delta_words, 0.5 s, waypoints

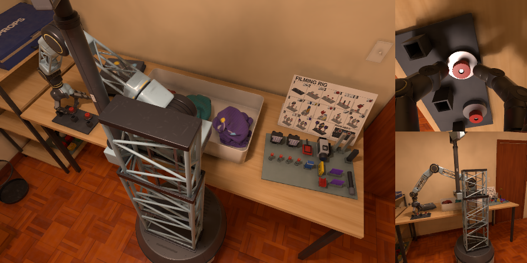R -758 1133 1049, 0 100 0, 64 0 76, 35, tips 0 -30 176, 30 120 161, 0 28 178, -30 123 159. Base. Camera 1181, 0 79 61, 100 0 0

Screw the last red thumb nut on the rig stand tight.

R down 1 ccw 42 open 1t500500500i500505496m500500500r500502498 B500500501
